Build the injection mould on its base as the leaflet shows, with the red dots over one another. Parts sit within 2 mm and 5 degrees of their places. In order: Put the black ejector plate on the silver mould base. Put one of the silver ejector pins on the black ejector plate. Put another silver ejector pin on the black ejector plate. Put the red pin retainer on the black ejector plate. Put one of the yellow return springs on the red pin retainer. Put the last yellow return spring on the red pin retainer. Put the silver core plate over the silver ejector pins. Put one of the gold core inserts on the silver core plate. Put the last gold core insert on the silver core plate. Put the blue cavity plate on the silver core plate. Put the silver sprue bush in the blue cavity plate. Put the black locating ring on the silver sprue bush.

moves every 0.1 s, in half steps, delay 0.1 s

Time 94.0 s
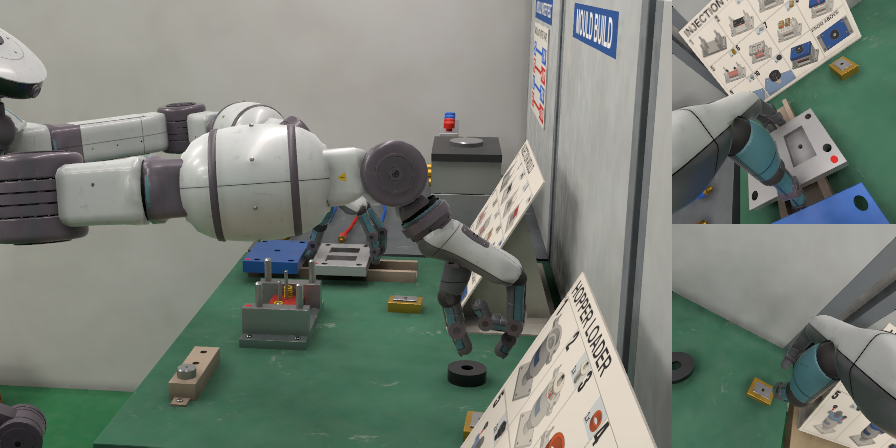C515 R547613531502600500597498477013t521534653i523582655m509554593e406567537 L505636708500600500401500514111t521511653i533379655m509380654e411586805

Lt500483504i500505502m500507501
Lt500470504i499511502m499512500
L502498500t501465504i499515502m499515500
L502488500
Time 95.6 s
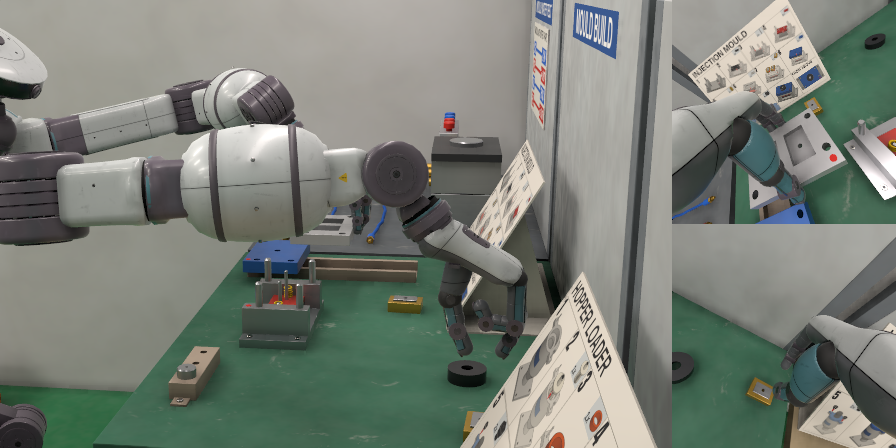C515 R547613531501600500597499477013t521534653i523582655m509554593e407567537 L495614680500600500401500514105t521506654i533381655m509381655e421571788

L464490402e530484426
L464492402e528488426
L462492402e526484420
L464492402e522484422
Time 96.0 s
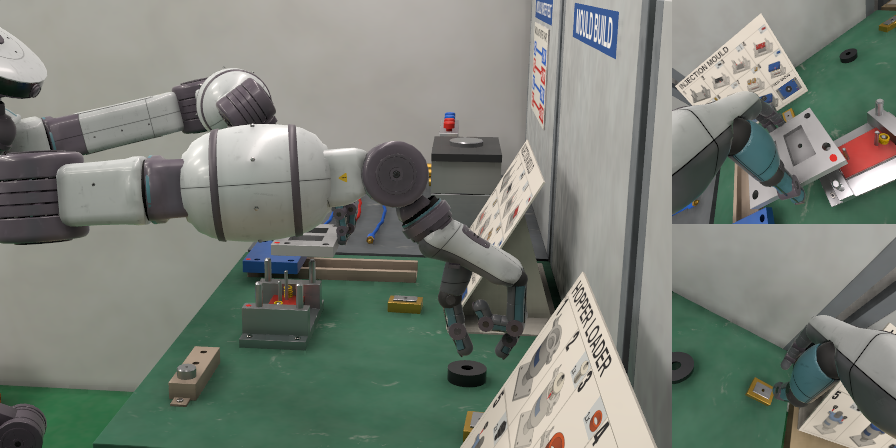C515 R547613531501600500597499477013t521534653i523582655m509554593e407567537 L488613659500600500401500514105t521506654i533381655m509381655e427569773

L464490404e520488420
L468492418e516490428
L474496436e510488442
L484502460
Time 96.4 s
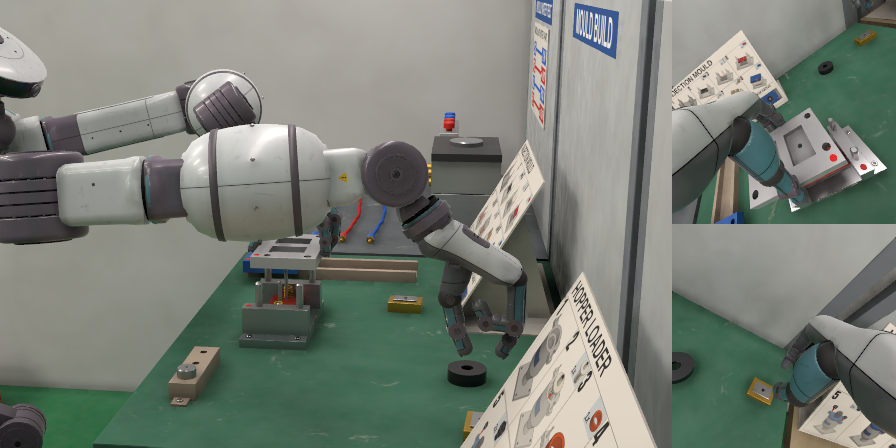C515 R547613531501600500597499477013t521534653i523582655m509554593e407567537 L481612639500600500401500514105t521506654i533381655m509381655e432566756

L492508480
L496510496498500500500
hold
L500494500
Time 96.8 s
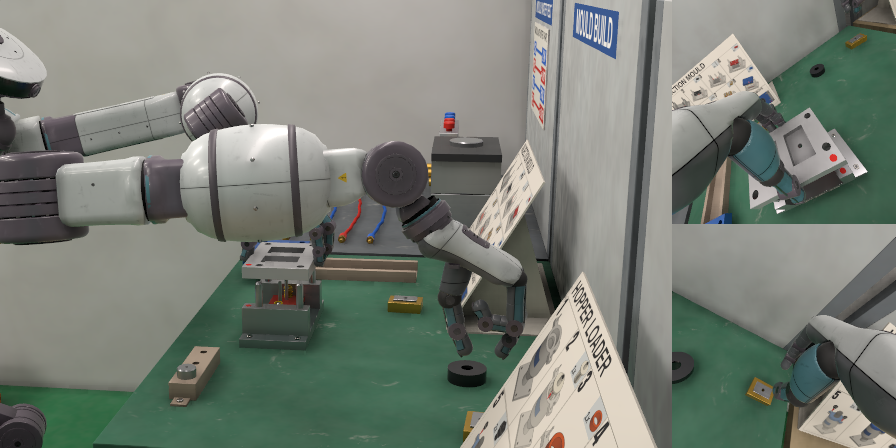C515 R547613531501600500597499477013t521534653i523582655m509554593e406567537 L478614633500600500401500514105t521506654i533381655m509381655e433566751

hold
L498494500
L498502500502500500500t499468503i500516502
L498508500504500500500
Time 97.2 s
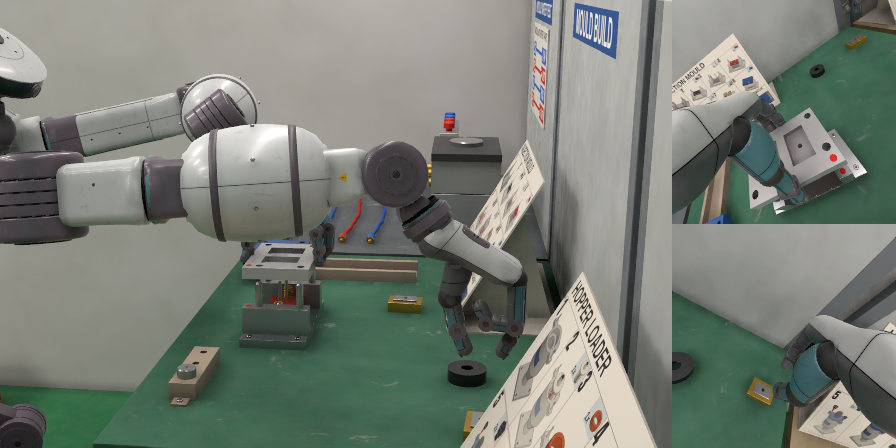C515 R547613531501600500597499477013t521534653i523582655m509554593e406567537 L479614633500600500401500514105t521506654i533381655m509381655e433567751

L496512498
L498512500
L500518500
L500524502
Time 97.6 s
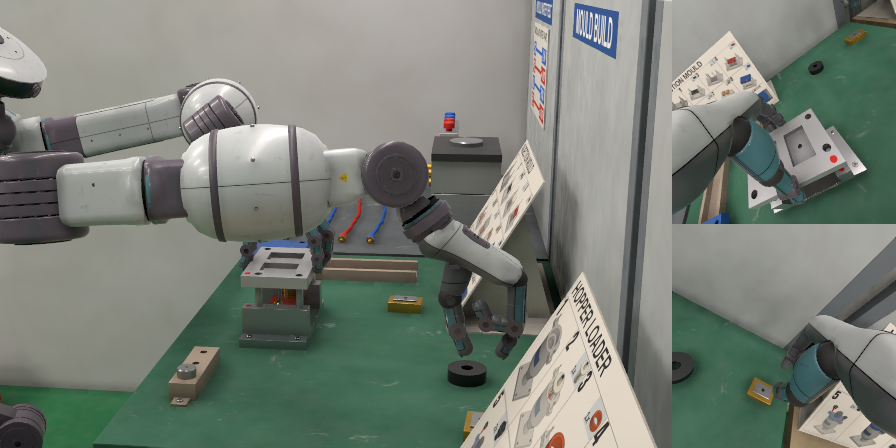C515 R547613531501600500597499477013t521534653i523582655m509554593e406567537 L478618633500600501401500514105t521507654i534381655m509381655e433568750

L500528500e502512502
L500528500e502512502
L500522500e502512500
L500516500e500506504
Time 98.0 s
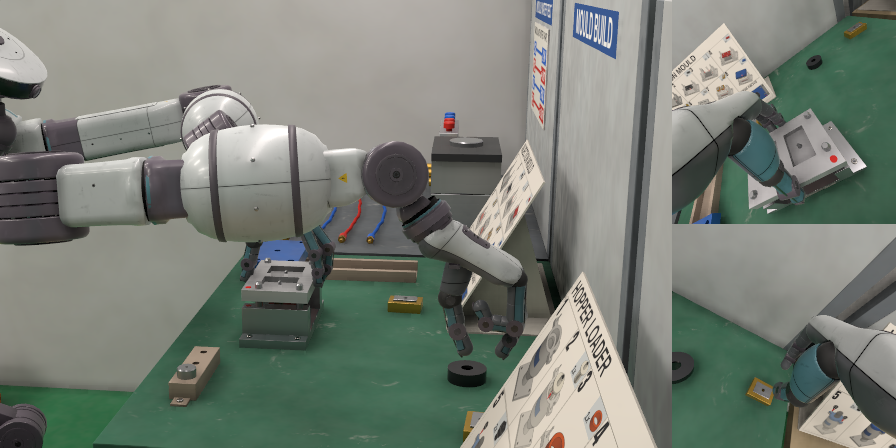C515 R547613531501600500597499477013t521534653i523582655m509554593e407567537 L478624633500600501401500513105t521507654i534381655m509381655e434571750

hold
hold
hold
hold
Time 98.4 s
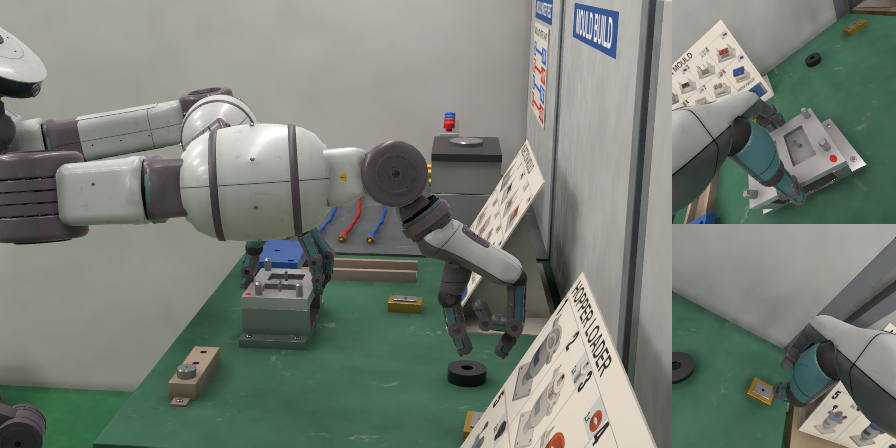C515 R547613531502600500597499477013t521534653i523582655m509554593e406567537 L478627633500600501401500513105t521507654i534381655m509381655e434572751

hold
Rt500495501i500507502m499500505
Rt500481503i499523503m499502524 Lt501469503
Rt500464501i506535501m497527550
Rt500461498i509534498m500566554
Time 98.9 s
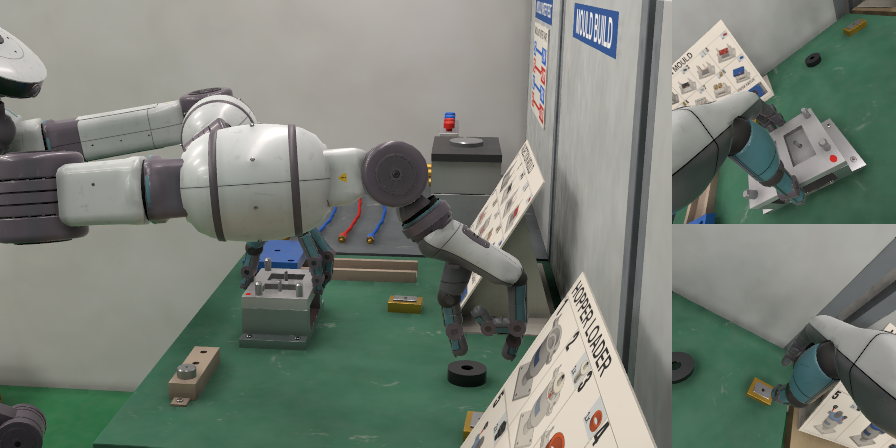C515 R547613531502600500597499477032t521523655i523597658m508554608e406567537 L478627633500600501401500513105t521507654i534382655m509381655e434572751

Rt500471496i509525496m501565535
Rt500484497i506514497m503544511
Rm502522500
Rm501511500
